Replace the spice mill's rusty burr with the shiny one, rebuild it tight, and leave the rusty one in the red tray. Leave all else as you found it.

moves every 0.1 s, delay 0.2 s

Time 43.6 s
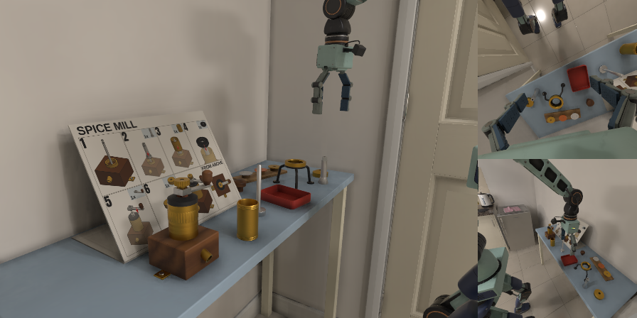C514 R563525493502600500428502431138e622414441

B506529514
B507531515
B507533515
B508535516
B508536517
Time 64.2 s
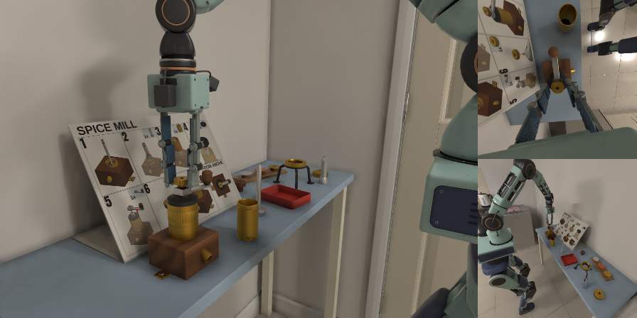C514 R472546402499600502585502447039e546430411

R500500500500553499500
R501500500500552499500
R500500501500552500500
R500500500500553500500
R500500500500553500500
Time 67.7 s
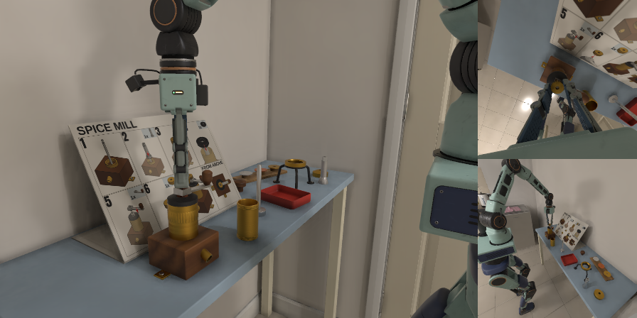C514 R474546406499600498479502598029e540427379

R500500500500447500500
R500500500500448500500
R500500500500447500500
R500500500500447500500
R500500500500447500500
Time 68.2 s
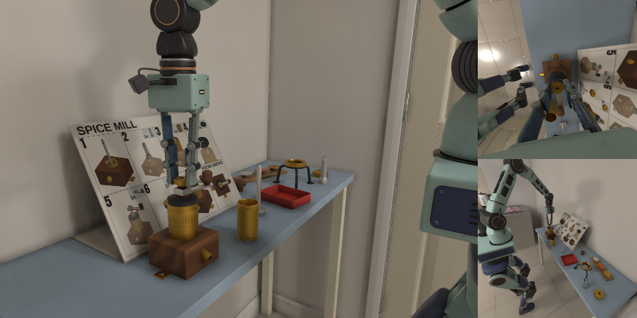C514 R472546407501600498406502535029e541426387

R500500500500447500500
R500500500500447500500
R500500500500447500500e503502518
R500500500500448499500
R500500500500448499500
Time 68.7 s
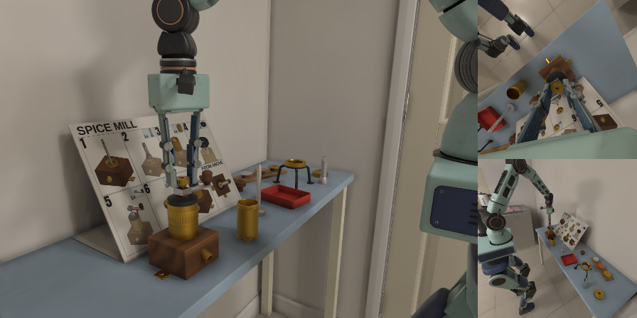C514 R470546405502600500422502438029e543426395

R500500500500447500500
R500500500500447500500
R500500500500446500500
R500500500500447500500
R500500500500448500500
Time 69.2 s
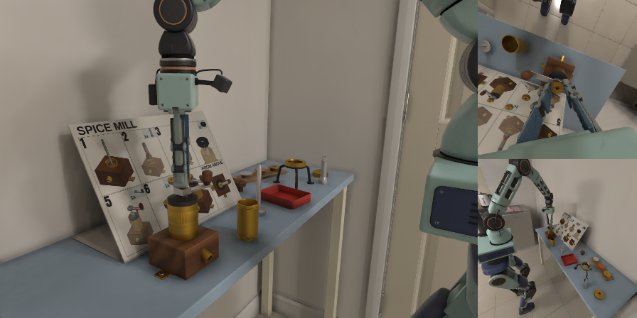C514 R471546403501600502510502401029e545428403

R500500500500447500500
R500500500500446500500
R500500500500448500500
R500500500500448500500
R500500500500447500500
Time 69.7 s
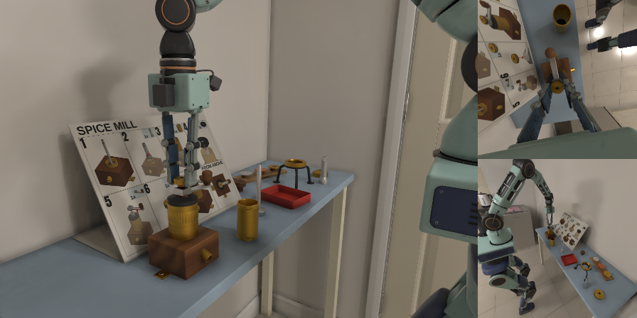C514 R473546402499600502590502457029e546430412

R500500500500446500500e502510521
R500500500500447500500
R500500500499447499500
R500500499500447499500
R501500499500448500500
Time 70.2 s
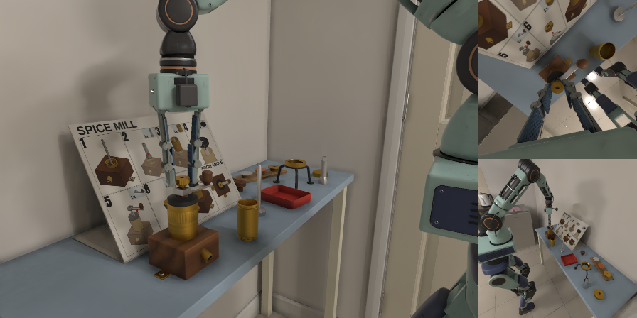C514 R475546404497600501584502554029e547434422

R501500500500449500500
R500500500500459500500
R500500500499470500500
R500500500499483500500
hold
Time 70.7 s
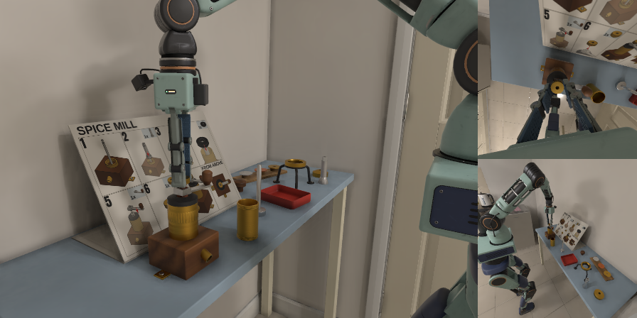C514 R474546406498600499506501600029e548440430

R500500500500500500500
hold
R500500500500500500515
R500500500500500500510
hold
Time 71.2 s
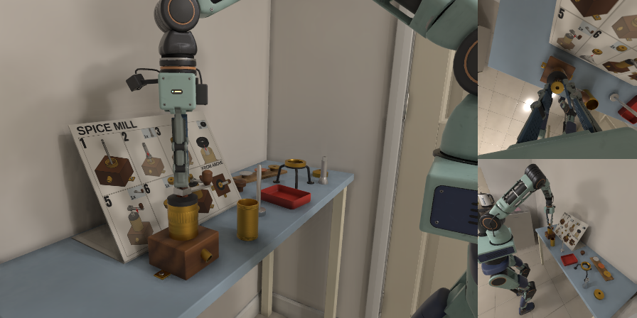C514 R474546406499600498491502600029e548441431

hold
R500500500500502500500
R500500500500514500500
R500500500500527500500
R500500499500540500500
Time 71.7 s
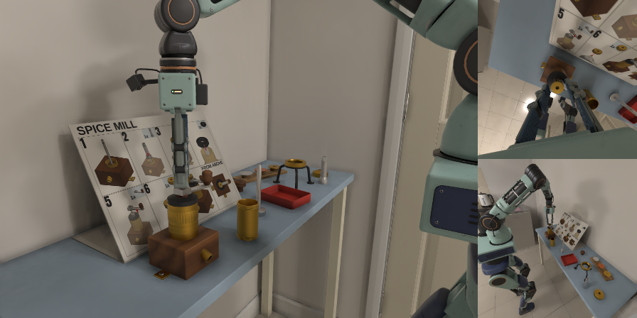C514 R474546406499600498493502600039e548441431

R500500500500549500500
R501500500500552500500e499490486
R500500500500553500500
R500500500500553500500
R499500500500553500500
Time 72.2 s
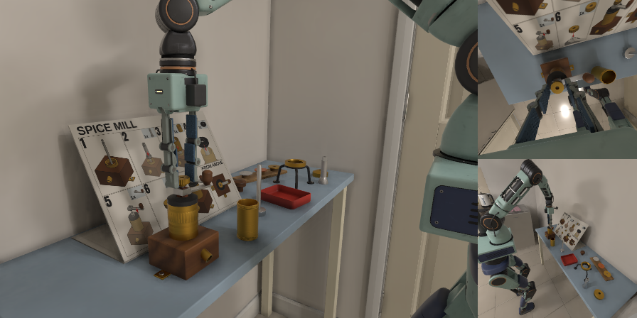C514 R475546404498600500565502576039e547436424

R500500500500553500500
R500500500500552500500
R500500500500552500500
R500500500500553500500
R500499500500553500500
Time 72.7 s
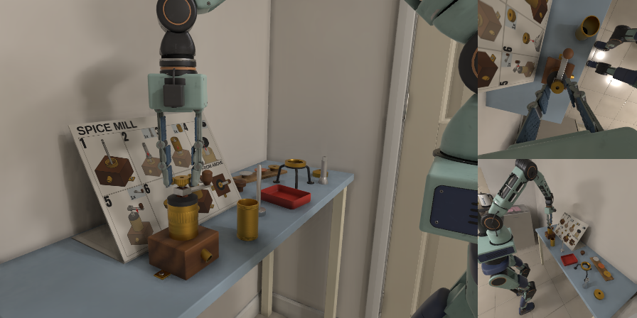C514 R473546402498600501599502485039e546431415

R500499500500552500500
R500500500500552500500
R500500500500553499500
R500500500500553499500
R500500500500552500500
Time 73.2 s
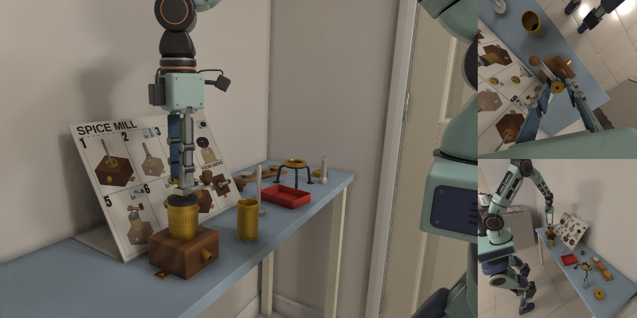C514 R471546403500600502540502408039e545428406

R500500500500553500500
R501500500500553500500
R500500500501553500500
R500500500501553500500e498499488
R500500500500552500500
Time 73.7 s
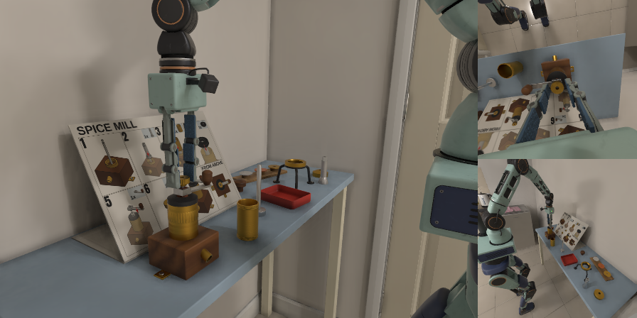C514 R470546405502600500443501418039e543427397

R501500501500553500500
R500499500500553500500
R499500499500553500500
R500500500500553500500
R500500500500553500500
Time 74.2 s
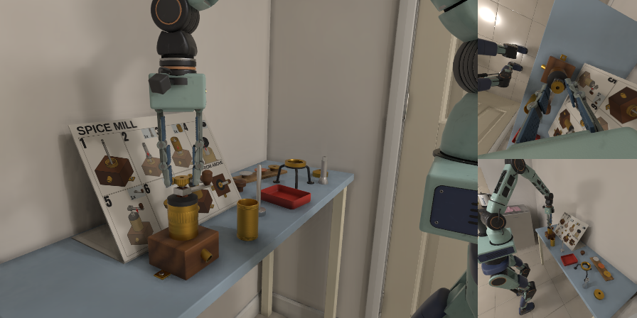C514 R471546407502600498400502505039e542426390

R500500500501553500500
R500500500501553500500
R500500500500553500500
R500500500500551500500
R500500500500541500500
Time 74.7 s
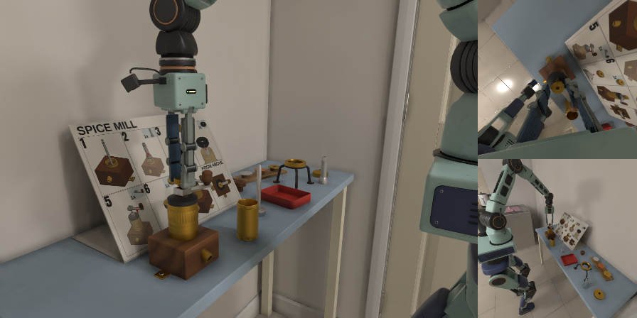C514 R473546407500600498452502588039e540427382

R500500500500529500500
R500500500500516500500
hold
hold
R500501500500499500481
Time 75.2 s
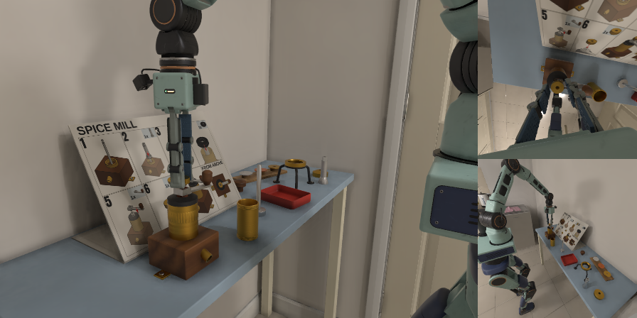C514 R475546406498600498517502598039e539428376

hold
hold
hold
hold
hold
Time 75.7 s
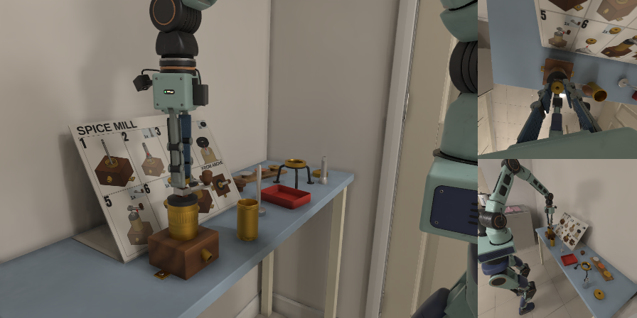C514 R474546406498600498517502598029e539428376

R500499500500498500500
R500499500500487500500
R501499500500473500500
R500499500500460500500
R500499500500451500500
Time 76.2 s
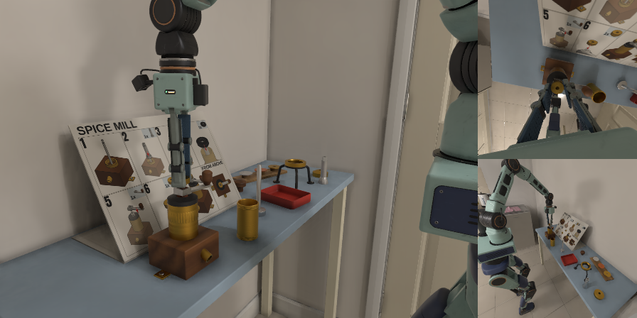C514 R474546406498600498509502600028e539428377

R500499500500447500500
R500499499500448500500
R500499499500447500500
R500499500500447500500
R500500500500446500500
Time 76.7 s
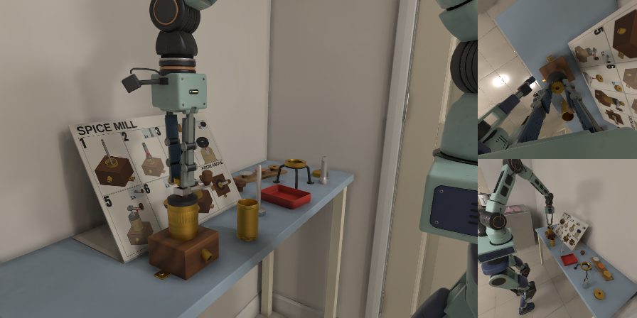C514 R473546407500600498428502569028e541427384

R500500500500447500500
R500500500500447500500e504500518
R500500499500447500500
R500500499499448500500
R500500499499448500500
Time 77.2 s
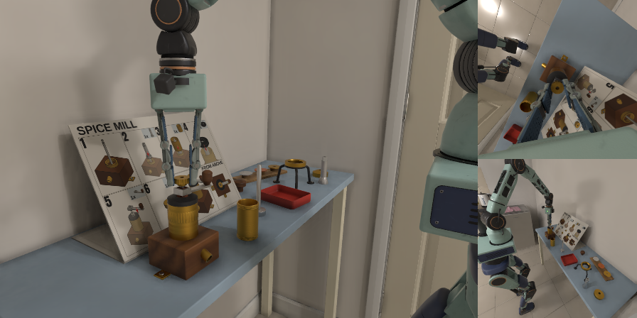C514 R471546406502600500403502474028e542426392

R500500499500447500500
R500500499500447500500
R500500500500447499500
R500500500500447499500
R500500499500447500500
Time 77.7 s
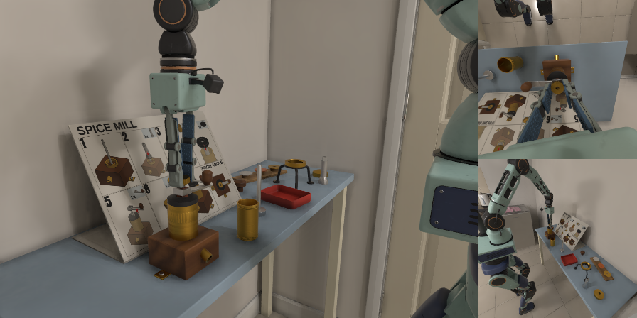C514 R470546404501600502471502404028e544427400

R500500499500447500500
R500500499500447500500
R500500499500447500500
R500500499500447500500
R500500499500447500500
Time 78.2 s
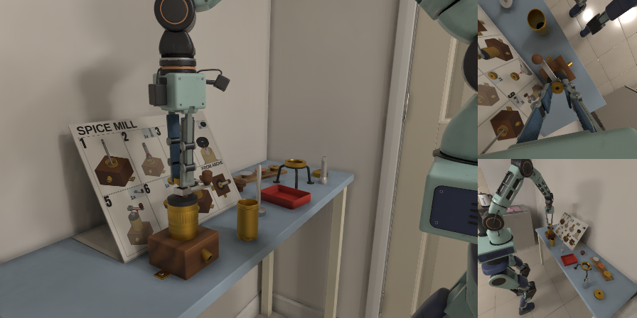C514 R472546402500600503566502424028e545429408

R500500499499446500500
R500499499499447500500e503509521
R500499499500447500500
R500499499500447500500
R501499499500447500500
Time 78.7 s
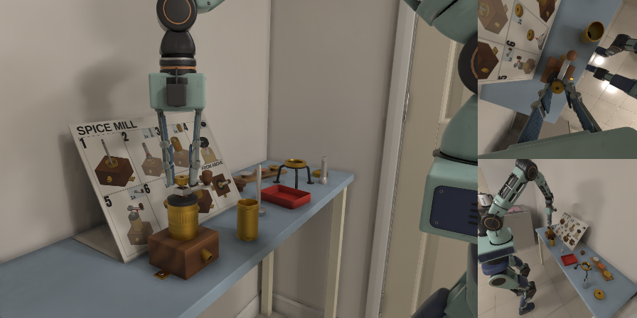C514 R474546403498600501599502516028e547432418

R501499499500447499500
R501499500500447499500
R500500500499449499500
R501501500499459500500
R500501500500470500500
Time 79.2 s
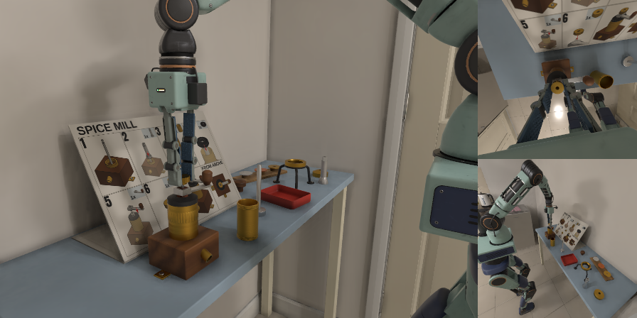C514 R475545405498600500538501593028e548438427

R500499500500484500500
R500497500
hold
hold
hold
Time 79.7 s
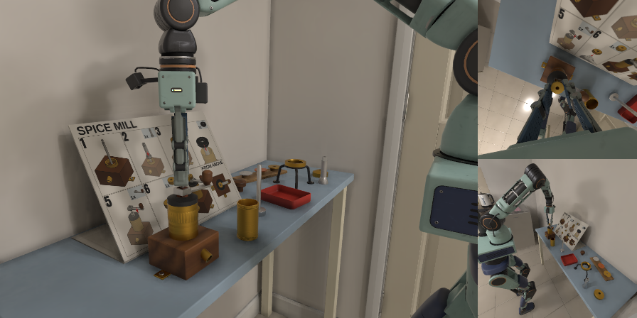C514 R474545406499600498491502600028e548441431

R500492500
R500486499
R500487496500503500500
R497492490500507500500e498498495
R492501479500513500500e488502490
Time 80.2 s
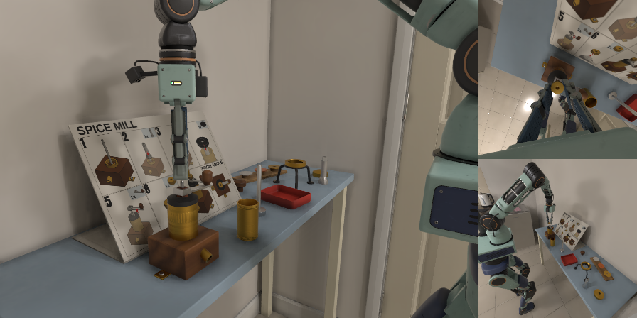C514 R474542406499600498492502600028e549439430

R488511468500519500500
R485520462500523500500
R483525458500526500500
R484530462500527500500
R487535466500527501500
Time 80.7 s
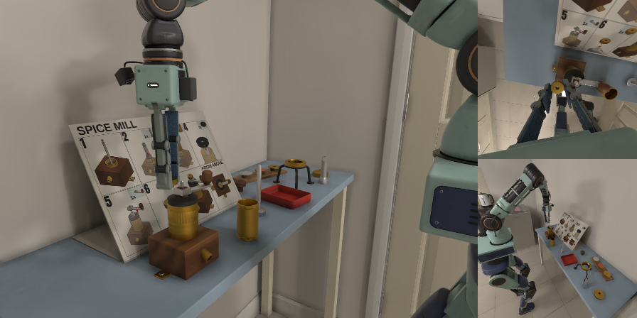C514 R470545392499600499521502598028e541441423

R491541472500527501500
R493544477500527501500
R495546484500527501500
R497546490500526501500
R499540495500519501500
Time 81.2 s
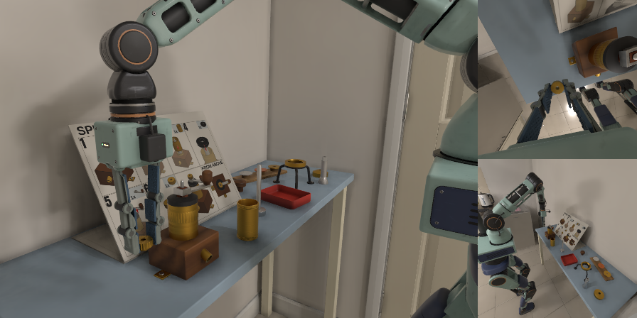C514 R463565373499600500567501575028e525450409

R500532499500512501500
R500521500
R500511500500501500516
R500504500
hold
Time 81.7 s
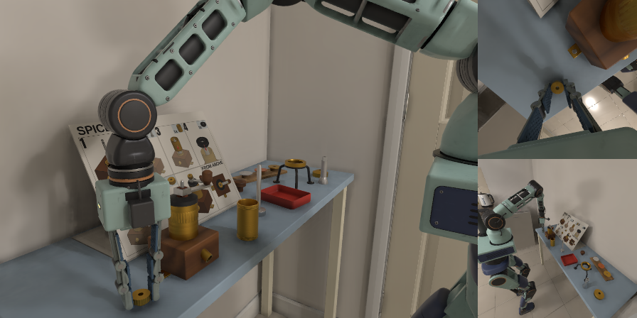C514 R462585370498600500586502550028e518460404

hold
hold
hold
R500489500500502500500
R499475501500504500500
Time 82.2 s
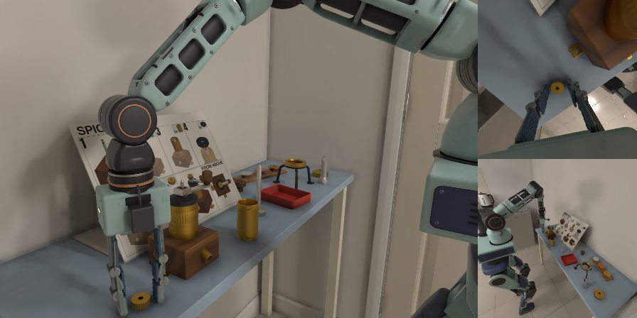C514 R462586370498600500586501551044e518461404

R501463508500513500503
R505457515500523500500
R507456522500528500497e524468509
R508458527500529500494
R510462531500529499500
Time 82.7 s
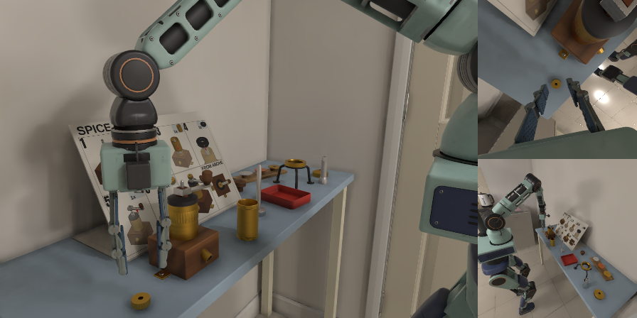C514 R463569374497600501596502527047e524450404

R513466533500529499500
R512467535500529499500
R511468537500528499500
R511473535500525499500
R510480530500521500500
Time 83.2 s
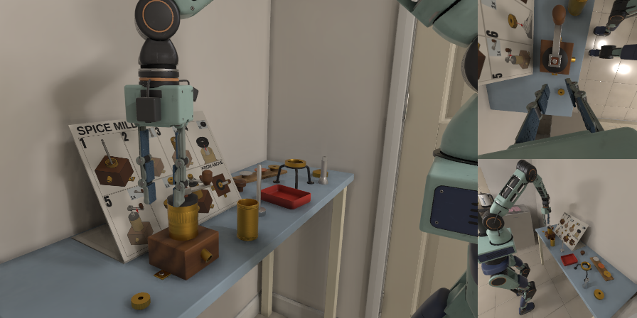C514 R468549391498600502596502471041e539434408

R507490521500515500500
R504501512500509499500
R502513505500504499500
R501520501
R500519499
